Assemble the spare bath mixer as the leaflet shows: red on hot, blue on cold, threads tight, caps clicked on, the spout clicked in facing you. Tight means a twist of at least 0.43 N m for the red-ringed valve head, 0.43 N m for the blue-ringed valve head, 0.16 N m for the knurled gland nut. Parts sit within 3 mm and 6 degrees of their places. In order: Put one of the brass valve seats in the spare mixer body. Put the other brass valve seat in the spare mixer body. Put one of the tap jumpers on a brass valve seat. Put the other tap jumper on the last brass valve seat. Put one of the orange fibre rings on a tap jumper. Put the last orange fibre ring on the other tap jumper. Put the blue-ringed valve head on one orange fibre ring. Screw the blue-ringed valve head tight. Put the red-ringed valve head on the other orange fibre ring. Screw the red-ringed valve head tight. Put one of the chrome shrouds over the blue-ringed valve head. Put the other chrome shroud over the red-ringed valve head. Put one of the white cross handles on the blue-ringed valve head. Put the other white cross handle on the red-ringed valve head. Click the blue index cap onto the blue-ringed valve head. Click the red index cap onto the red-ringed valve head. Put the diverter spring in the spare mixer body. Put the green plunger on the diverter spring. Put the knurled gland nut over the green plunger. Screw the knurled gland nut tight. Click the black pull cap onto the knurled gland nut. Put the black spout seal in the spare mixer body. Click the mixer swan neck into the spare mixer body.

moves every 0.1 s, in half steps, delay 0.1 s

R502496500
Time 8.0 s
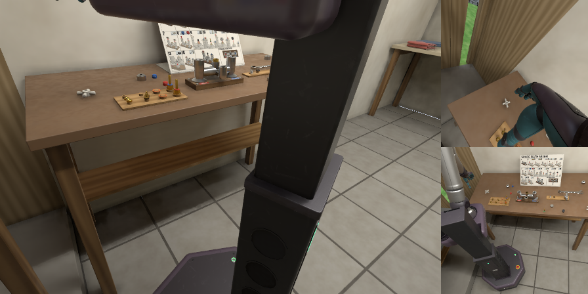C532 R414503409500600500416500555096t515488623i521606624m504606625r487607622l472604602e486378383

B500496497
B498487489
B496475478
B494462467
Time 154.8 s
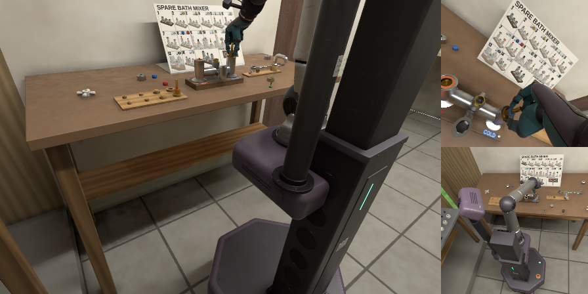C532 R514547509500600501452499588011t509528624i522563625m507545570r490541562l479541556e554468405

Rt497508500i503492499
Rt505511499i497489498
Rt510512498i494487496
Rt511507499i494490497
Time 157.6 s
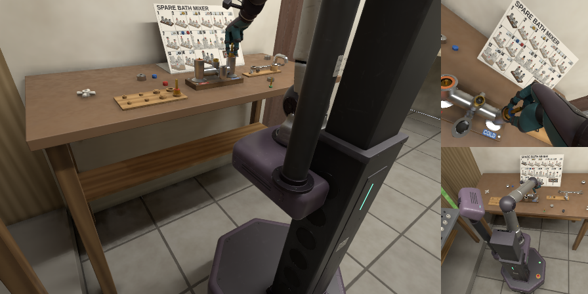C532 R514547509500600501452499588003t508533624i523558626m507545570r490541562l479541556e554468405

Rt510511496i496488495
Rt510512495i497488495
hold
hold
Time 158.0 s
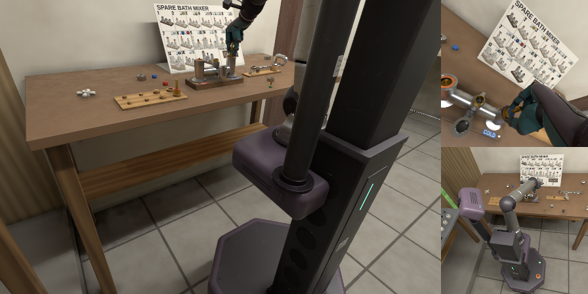C532 R514547509500600500452500588006t513531624i517560626m507545570r490541562l479541556e554468405

Rt503498500i499502500
Rt503496500i499505500
Rt501496500
Rt494498500i504502500
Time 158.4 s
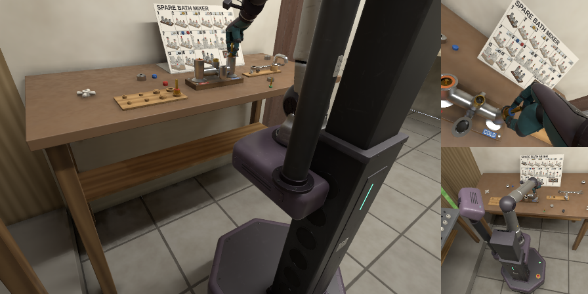C532 R514547509500600500452500588010t516528624i516562626m507545570r490541562l479541556e554468405

Rt488502500i510498500
Rt486506500i513494500
Rt491508500i509493500
Rt499509500i502492499
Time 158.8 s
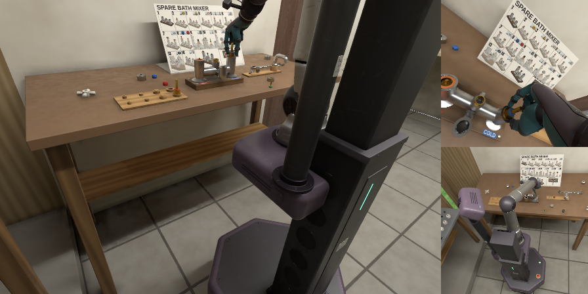C532 R514547509500600500452500588005t502532624i528559626m507545570r490541562l479541556e554468405

Rt506511499i495489497
Rt510512498i493487496
Rt510507499i494490497
Rt511506499
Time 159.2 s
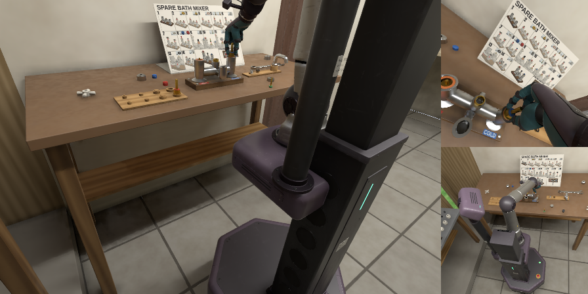C532 R514547509500600500452500588000t504537624i526556626m507545570r490541562l479541556e554468405

Rt510507498i495490496
Rt510508497i495489495
Rt510509497i495489495
Rt510511496i495488495
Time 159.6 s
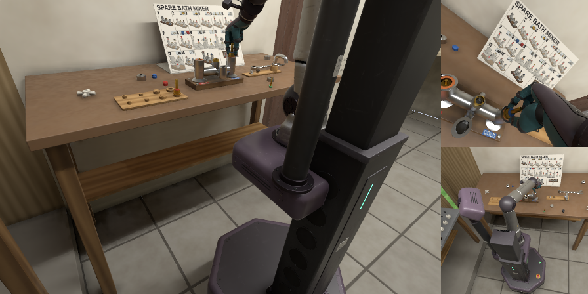C532 R514547509500600501452499588003t508533624i523558626m507545570r490541562l479541556e554468405

R501496498t510512496i496488495
hold
Rt508514495
Rt503499500i499501500
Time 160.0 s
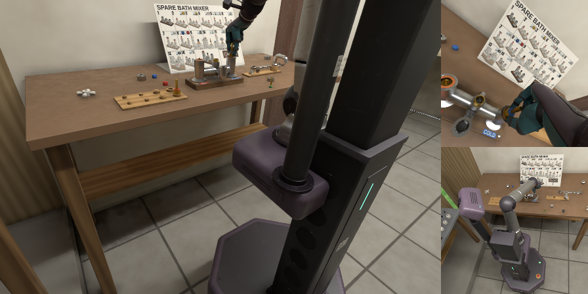C532 R514547509500600500452500588006t514531624i516560626m507545570r490541562l479541556e554468405

Rt503496500i499504500
Rt502496500i499504500
Rt497498499i502503499
Rt490501499i508500499
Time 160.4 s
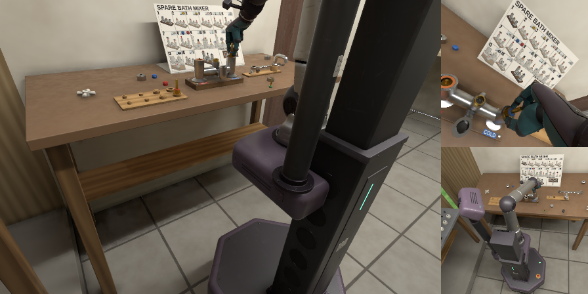C532 R514547509500600501452499588011t517527624i516563626m507545570r490541562l479541556e554468405

Rt486505500i512496500
Rt488506500i511494500
Rt496508500i505492500
Rt504510499i498490498
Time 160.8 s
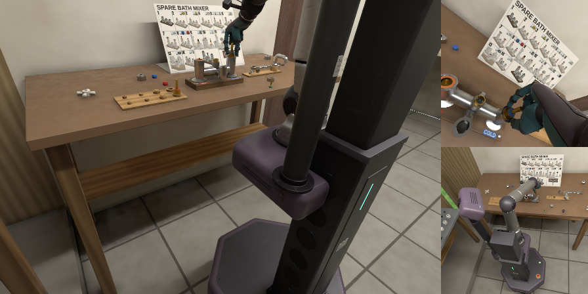C532 R514547509500600500452500588005t502532624i528559625m507545570r490541562l479541556e554468405

Rt509512498i493487496
Rt511507499
Ri494490496
Ri495490496
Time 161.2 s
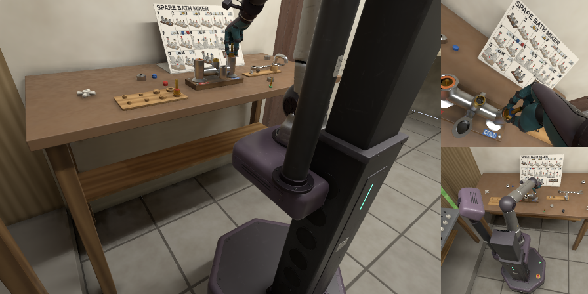C532 R514547509500600501452499588000t505536624i526557626m507545570r490541562l479541556e554468405

Rt510508498
Rt510510497i496489496
Rt510510496i495489495
Rt510511496
